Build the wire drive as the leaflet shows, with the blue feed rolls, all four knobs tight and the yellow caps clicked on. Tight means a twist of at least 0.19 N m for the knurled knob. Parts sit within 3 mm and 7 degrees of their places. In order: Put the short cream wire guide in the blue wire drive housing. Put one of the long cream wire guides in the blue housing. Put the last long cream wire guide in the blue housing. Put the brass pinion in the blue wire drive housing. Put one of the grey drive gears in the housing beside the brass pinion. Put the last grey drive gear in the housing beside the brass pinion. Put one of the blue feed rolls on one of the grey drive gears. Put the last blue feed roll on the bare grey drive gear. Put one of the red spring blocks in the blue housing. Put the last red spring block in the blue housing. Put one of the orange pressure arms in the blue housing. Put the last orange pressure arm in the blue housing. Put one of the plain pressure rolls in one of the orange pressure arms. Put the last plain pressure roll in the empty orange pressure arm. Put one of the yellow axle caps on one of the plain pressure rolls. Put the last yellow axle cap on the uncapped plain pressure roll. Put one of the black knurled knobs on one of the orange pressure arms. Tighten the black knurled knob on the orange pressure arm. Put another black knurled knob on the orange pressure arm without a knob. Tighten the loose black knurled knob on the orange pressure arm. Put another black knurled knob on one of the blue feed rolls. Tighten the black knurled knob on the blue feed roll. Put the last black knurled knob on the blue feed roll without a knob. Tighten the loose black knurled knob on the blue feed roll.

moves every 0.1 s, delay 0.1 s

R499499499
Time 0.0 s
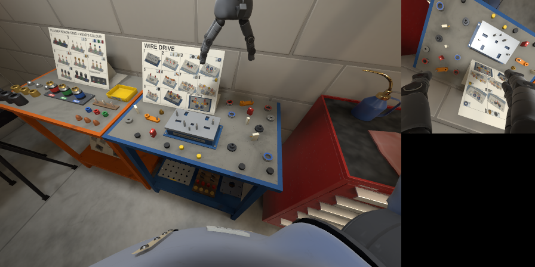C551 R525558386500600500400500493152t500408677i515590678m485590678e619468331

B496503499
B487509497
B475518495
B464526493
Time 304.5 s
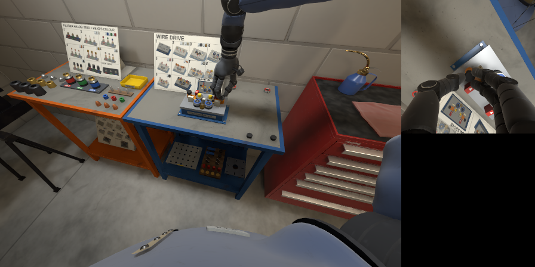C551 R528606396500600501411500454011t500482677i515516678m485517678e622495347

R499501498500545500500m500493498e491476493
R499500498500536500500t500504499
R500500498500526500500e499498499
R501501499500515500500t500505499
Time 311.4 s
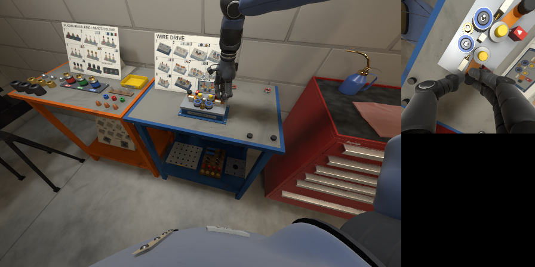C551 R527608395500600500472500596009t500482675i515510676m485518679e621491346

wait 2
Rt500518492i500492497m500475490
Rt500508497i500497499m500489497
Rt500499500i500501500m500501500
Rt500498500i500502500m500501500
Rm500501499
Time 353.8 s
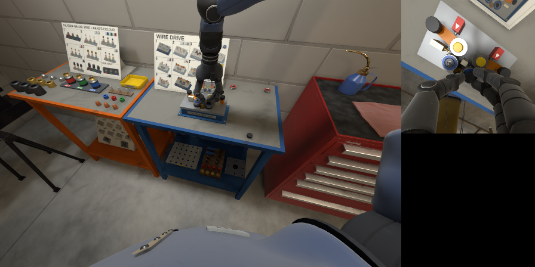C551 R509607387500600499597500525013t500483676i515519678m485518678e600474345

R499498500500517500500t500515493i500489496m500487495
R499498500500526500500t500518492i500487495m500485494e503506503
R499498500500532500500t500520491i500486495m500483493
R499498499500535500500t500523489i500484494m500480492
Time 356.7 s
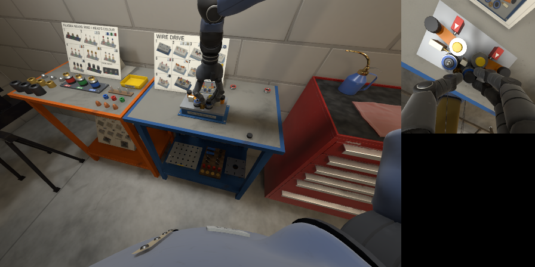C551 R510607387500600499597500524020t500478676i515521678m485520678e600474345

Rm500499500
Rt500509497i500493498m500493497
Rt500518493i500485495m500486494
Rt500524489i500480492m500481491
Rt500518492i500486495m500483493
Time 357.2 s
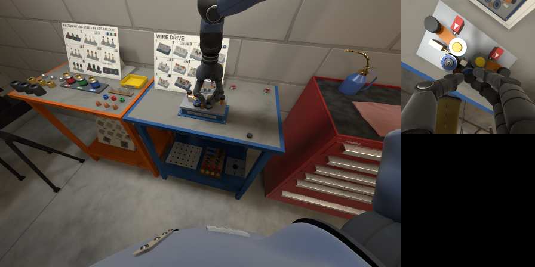C551 R509607387500600499597500525013t500481675i515518677m485516677e600474345

Rt500519492i500486495m500482493
R499498499501504500500t500520491i500485494m500481492
R499498500500513500500
R499498500500522500500
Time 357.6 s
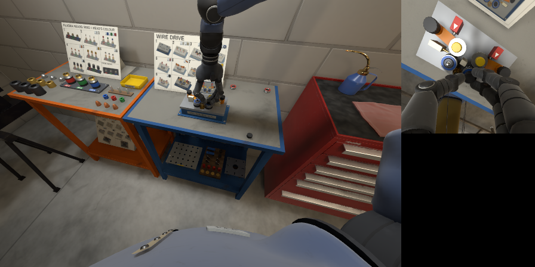C551 R510607387500600500598500521011t500482674i515517676m485515677e600474345

R499498500500530500500
R499498500500534500500e504508504
R499498501500536500500
R499498500500533500500
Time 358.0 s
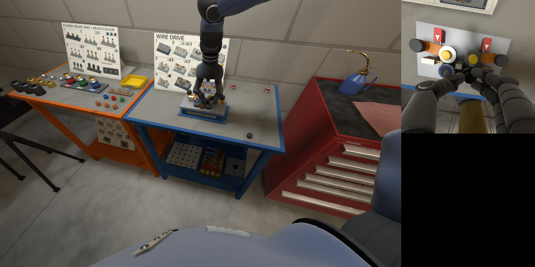C551 R509607388500600499598500478011t500482675i515515676m485517678e602477346

R499498498500527500500t500521490i500488495m500477490
R498498497500518500500
hold
hold
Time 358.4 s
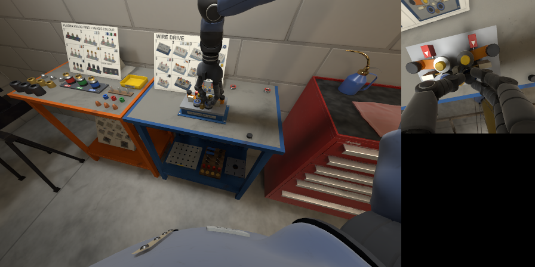C551 R510607388499600499585500447010t500483675i515514676m485517678e603480348

R498498497500501500500
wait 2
Rt500511496i500494498m500488496
Rt500501500i500499500m500499500
Rt500498500i500501500m500501500
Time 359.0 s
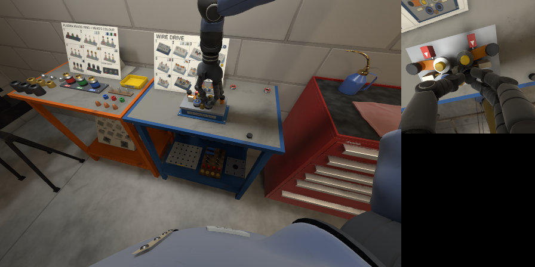C551 R510607388499600499584500446011t500482675i515514676m485517678e603480348

Rt500498500i500502500m500502500
hold
hold
R499498498500492499500
R500495497500479499500i500499499e497492496
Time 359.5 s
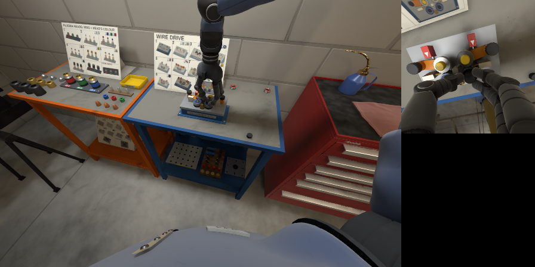C551 R509607388499600500584500446016t500480675i515517677m485520678e603480348

R500494497500467500500e497489494
R500496497500460500500e498490495
R499500498500459500500t500501499i500498499e496493497
R498503498500462500500
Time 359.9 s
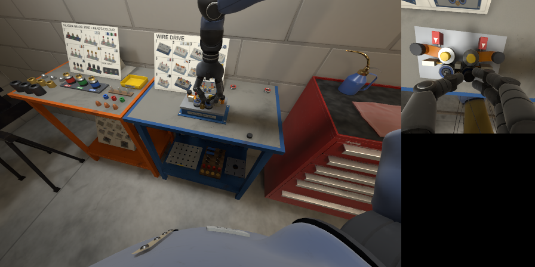C551 R510606387500600499599500485017t500479675i515518676m485520678e602476346

R498503498500473500500t500497502i500504502m500495500
R499501499500487500500t500496502
R499499499500501500500m500495500
R499499499500513500500t500504499i500498500m500497499
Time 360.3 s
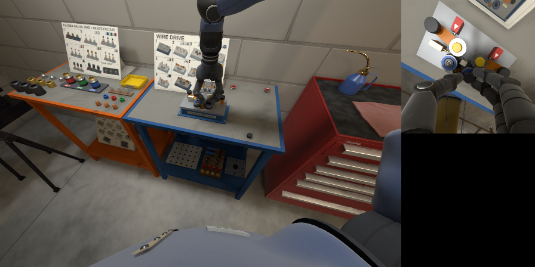C551 R510607387500600499597500525019t500477676i515520678m485517678e600474345

R498499500500522500500t500514495i500490496m500490495
R498499500500529500500t500523490i500483493m500483492e504508504
R498499500501534500500t500522490i500483493m500480491
R498498500501535500500t500522490m500479491
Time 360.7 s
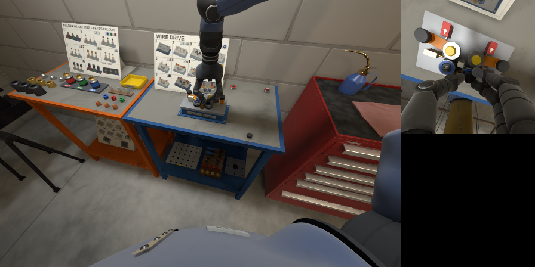C551 R509607387500600499600500503013t500481675i515517677m485516678e601476346

R499498500500532500500i500485495m500478491e505509504
R498498498500527500500i500487495m500477490
R498498498500519500500
hold
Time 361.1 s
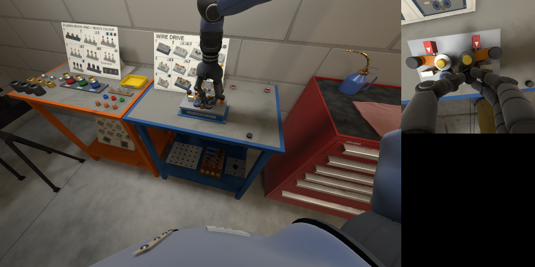C551 R509607388500600500588500453010t500483675i515514676m485517678e602479347

hold
hold
Rt500510496i500494498m500488496
Rt500499500i500499500m500499500
Rt500498500i500501500m500501500
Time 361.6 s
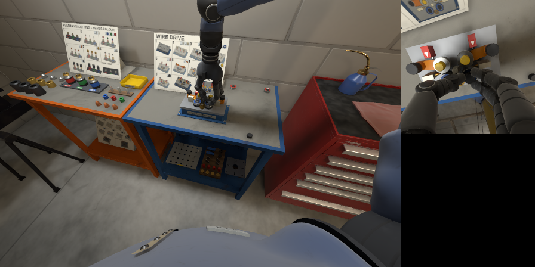C551 R510607388500600500584500446010t500483675i515514676m485517678e603480348

Rt500498500i500503500m500502500
hold
Rt500499500
R499497498500493500500m500500499
R500495497500479500500
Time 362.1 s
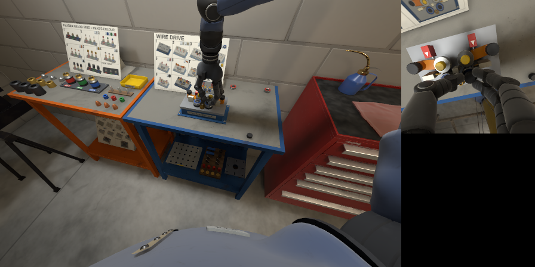C551 R509607388500600500584500446016t500480675i515518677m485520679e603480348

R500494497500467500500t500501500i500499499e497490495
R500496498500461500500e495489495
R499499498501460500500i500498499e495492497
R498502499501462500500t500502499
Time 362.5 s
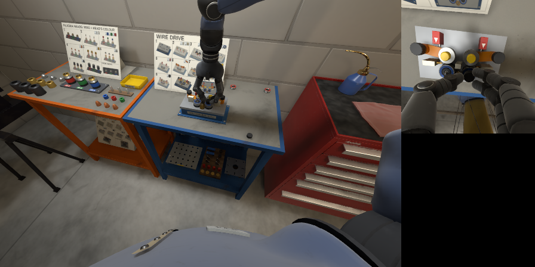C551 R510606387500600499599500485017t500480675i515518676m485520678e602476346

R498503499500472500500t500497501i500504501m500496500
R498502499500487500500i500504502
R498500499500502500500m500500501
R498498499500513500500t500507498i500495499m500495498
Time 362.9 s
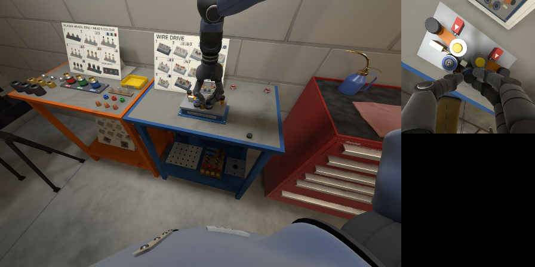C551 R509607387500600500597500525017t500479675i515519677m485519678e600474346

R499499500500522500500t500518493i500487495m500487494e503506503
R499500500500529500500t500524489i500481492m500481491
R499499500500534500500t500518492i500487495m500483493
R499499500500535500500t500515494i500491497m500485494
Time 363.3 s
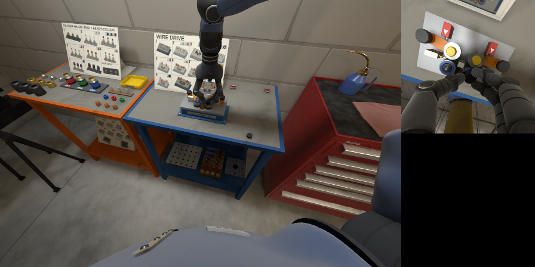C551 R509607388500600500600500497012t500483674i515516676m485518677e601476346

R499499499500532500500t500517493i500491497m500482493e503508504
R498499497500527500500t500519492i500491497m500478492
R497498497500518500500t500520491i500491497m500477491
R497498496500509500500t500520491m500476491
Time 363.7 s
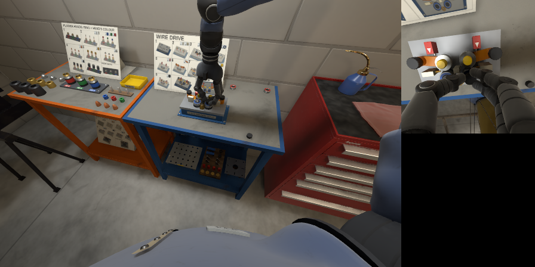C551 R509607388500600500588500453010t500484674i515513675m485520678e603479347

hold
Ri500490496
hold
Rt500511496i500494498m500488496
Rt500501500i500499500m500501500
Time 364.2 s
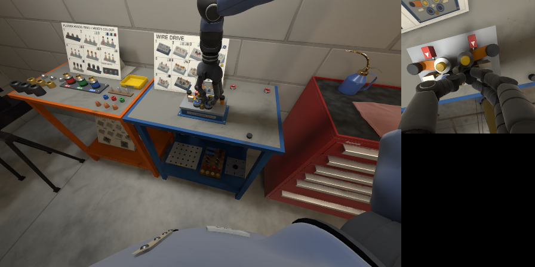C551 R509607388500600500584500447010t500484675i515514676m485519678e603480348

Rt500499500i500501500
R498499497m500501500
hold
hold
Rt500499499i500500499m500501499
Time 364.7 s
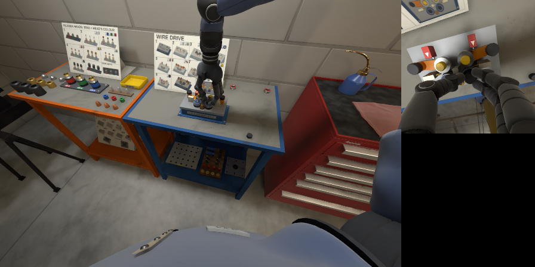C551 R509607388499600500584500446014t500482675i515516676m485521678e603480348

hold
R498498497500497500500
R499496497500486500500t500499500m500501500
R500494497500472500500
R500494497500463500500i500498499m500500501e496490494
R500497498500459500500t500501500e494490495
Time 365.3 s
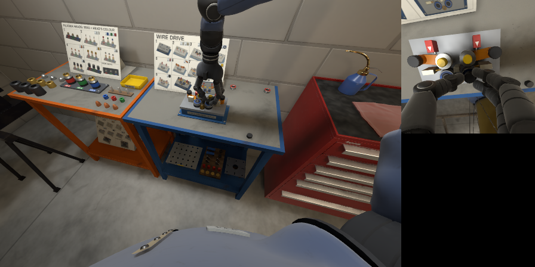C551 R510607388499600500591500458017t500480674i515518676m485522677e603478347

R499501498500461500500
R498503498500466500500t500496502i500504502m500496500
R499503498500479500500t500495502i500505503m500495500
R499500499500494500500m500494500
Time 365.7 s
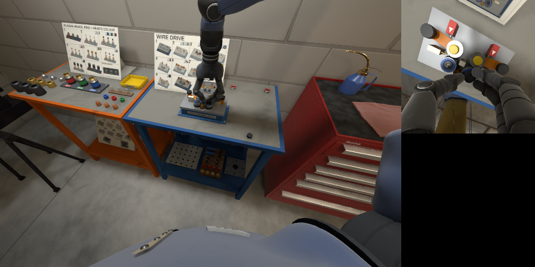C551 R510606387500600499598500518017t500480675i515517676m485521678e601474345

R499499499501508500500m500495500
R499498499501518500500t500500501i500499500m500499500
R498499499500526500500t500510497i500492497m500492497e502506503
R498499500500532500500t500519492i500485494m500485493
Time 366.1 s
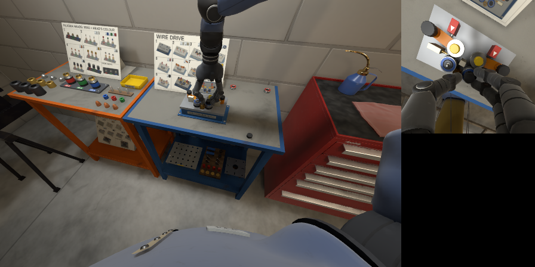C551 R510607387500600500599500517021t500476676i515521678m485517679e601475346

R498499500500534500500t500524489i500481493m500480491
R498499500500533500500
R498498499500521500500t500521491i500483494m500480492
R498498498500508500500i500485494m500479491
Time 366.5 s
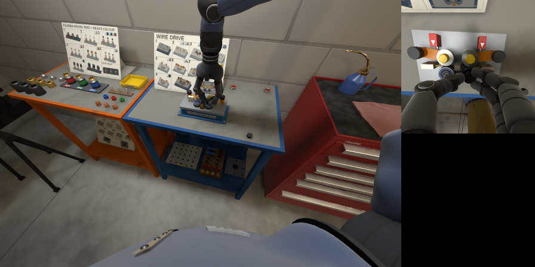C551 R510607388500600500594500466011t500482675i515515676m485516678e603479347

hold
hold
R498498498500508500500
R498498499500515500500e500503502
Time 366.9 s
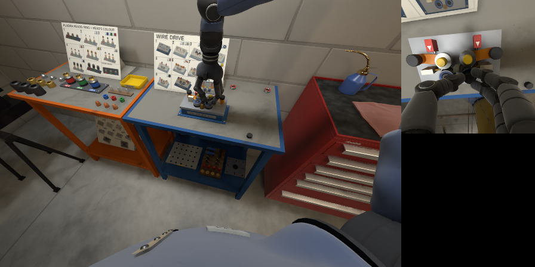C551 R509607388500600500591500459010t500482675i515515677m485516678e603479347

R498498499500512500500
R497497498
hold
hold
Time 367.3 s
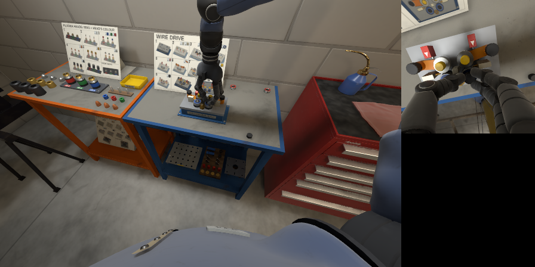C551 R510607388500600500584500447010t500483675i515514676m485516678e603479348

Rt500510496i500493497m500488496
Rt500499500i500499500m500499500
Rt500498500i500501500m500501500
Rt500499500i500501500
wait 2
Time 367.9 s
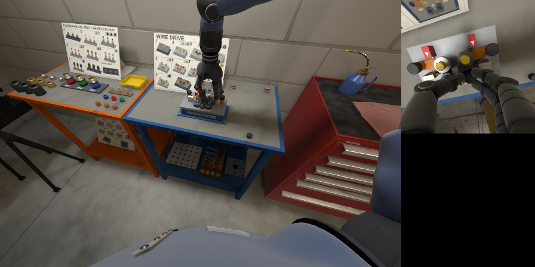C551 R509607388500600500584500446015t500481675i515517677m485520679e603479348

R498499498500500500500i500498499
R498496498
R498491497m500497499
R502483495500499500500i500497499
R508475491500498500500t500502500
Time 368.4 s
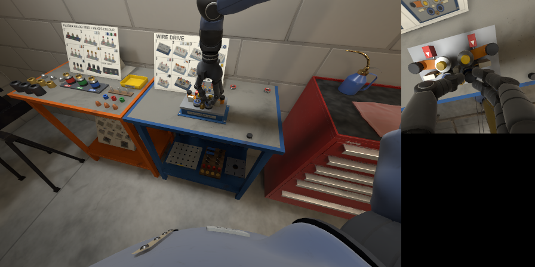C551 R509606388500600500584500446015t500481675i515518677m485520679e603479347

R520476483500496500500t500494501i500508500m500509500
R533484474500494500500t500492501i500511501m500510500e535492477
R544494466500492500500t500491501i500511501e545497473
R549498462500491500500i500506501e550502470
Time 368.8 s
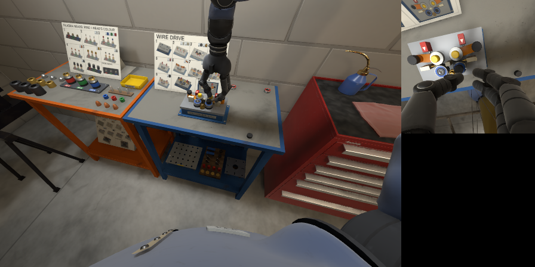C551 R518597381499600500587501451022t500477676i515521677m485523678e613474340

R552504460499490499500t500497501i500503501m500502500e553508469
R553512458499490499500e553514469
R550524459499491499500e551522474
R545535461499492499500e545528480
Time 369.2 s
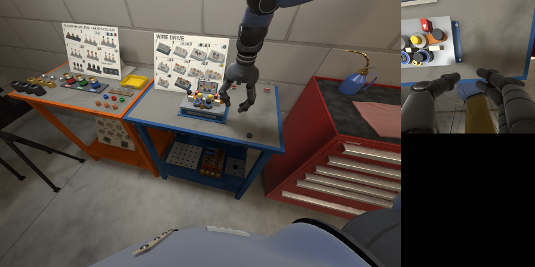C551 R536599368499600501592501461033t500472676i515527678m485527678e635477326

R534540468499493499500
R521537478499495499500e526537501
R509527488e518537508
R503517495500499499500e510523506
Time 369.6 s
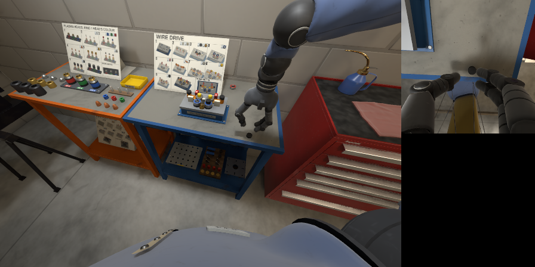C551 R554615352499600500596501473033t500471677i515527678m485528678e650489321

R499508498
hold
hold
hold
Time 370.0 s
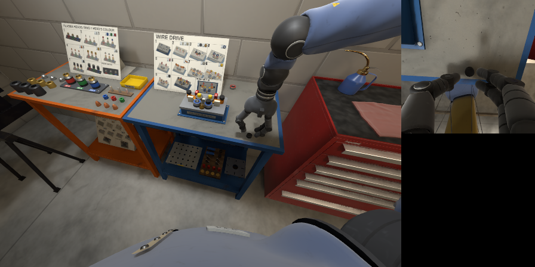C551 R555620351500600500596500473033t500471677i515527678m485528678e651495323

hold
R500504500
R500509500
R499513501
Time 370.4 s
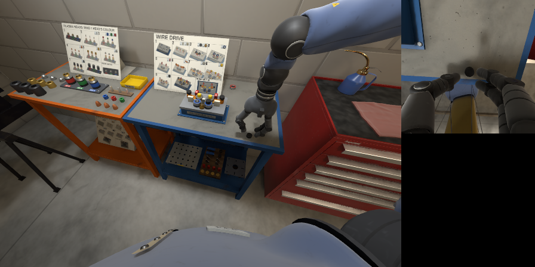C551 R555621351500600500596500473033t500471677i515527678m485528678e651495324

R498513501
R499510499
R499506498
R499502499
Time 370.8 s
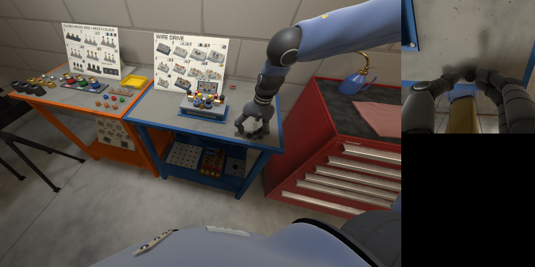C551 R555627352500600499596500473033t500471677i515527678m485528678e651499326

R499500499
hold
Rt500505500i500496500m500496500
Ri500495500m500495500
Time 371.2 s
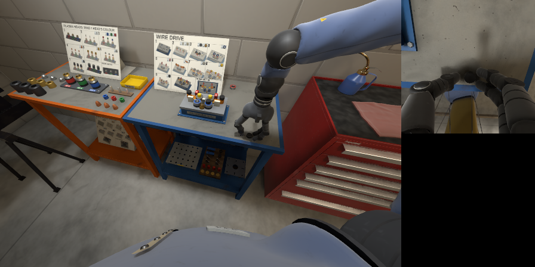C551 R555628352500600500596500473033t500471677i515527678m485528678e651499327

Rt500506500i500495500
Rt500506500i500495500m500495500
Rt500505500i500495500m500495500
Rt500505500i500495500m500495500
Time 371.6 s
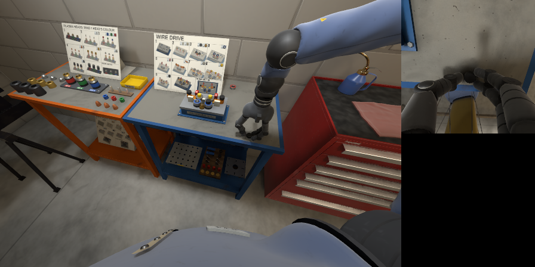C551 R555628352500600500596500473020t500479677i515521678m485522678e651499327

Rt500505500i500495500m500495500
Rt500501500i500495500m500499500
Rt500505498i500496499m500496499
Rt500511495i500493497m500492497
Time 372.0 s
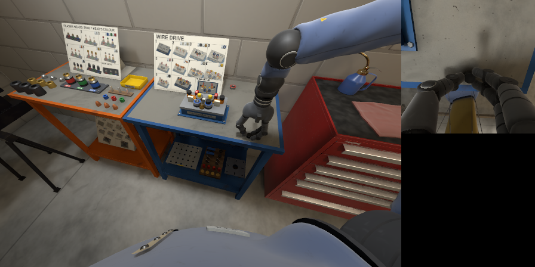C551 R555628352500600500596500473015t500481677i515518679m485519678e651499327

Rt500513494i500492496m500491496
Ri500492496
Rt500513495i500490496m500490496
hold
Rm500489497
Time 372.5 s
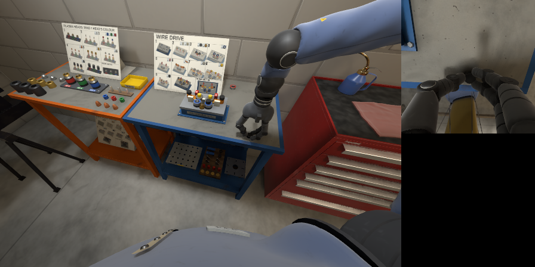C551 R555628352500600500596500473011t500483676i515517678m485518678e651499327

hold
R499497499t500513495i500489496m500489496
R499494499
R499488499t500514495m500488496
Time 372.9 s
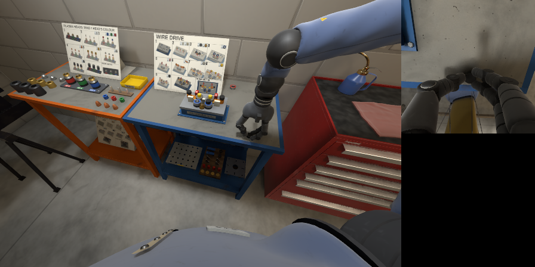C551 R555627352500600500596500473011t500483676i515517678m485518678e651499327

R500482499e504493491
R500477499e505489488
R499474499e505489488
R499478500e504492490
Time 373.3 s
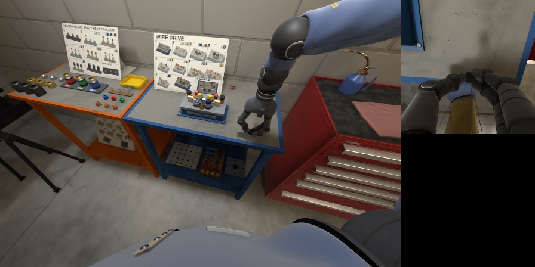C551 R556620352500600500596500473011t500484676i515517678m485518678e652495323

R499486500e503496494
R499493499
hold
hold
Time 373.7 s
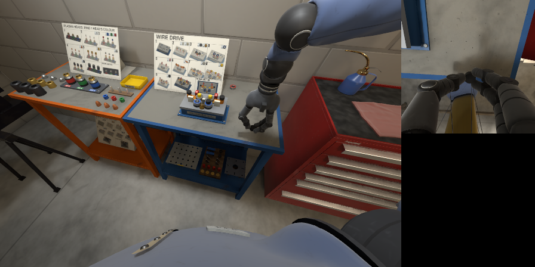C551 R555615352500600500596500473011t500484676i515517678m485518678e652492321

hold
R494495502500499500500
R487490506500498500500
R476481514500496499500
R466474520500494499500e469479516
